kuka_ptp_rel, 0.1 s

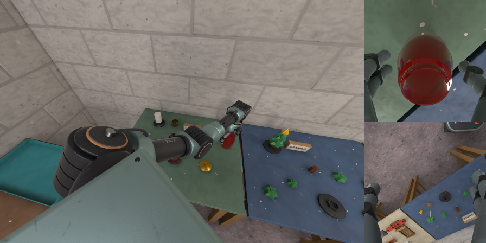R joints 28 103 112 -67 111 113, 342 -464 498, 0 0 -100, 0 100 0, 126, tips 0 -75 146, 12 74 147, -12 74 147. L joints 48 -1 43 -1 -90 161, 649 222 77, 1 0 -100, 94 -34 0, 97, tips 0 57 145, 12 -56 147, -12 -56 147. Torso joints 778. Base. Head 47 47. Camera 108 57 740, 46 51 -73, 74 -68 0

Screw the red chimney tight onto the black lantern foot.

R: PTP_REL {A1 0.05, A2 -0.06, A3 0.01, A4 -0.02, A5 0.06, A6 0.03}
L: PTP_REL {A1 -0.06, A2 0.00, A3 0.02, A4 0.00, A5 0.04, A6 0.00}
L: GRIP(97.0)
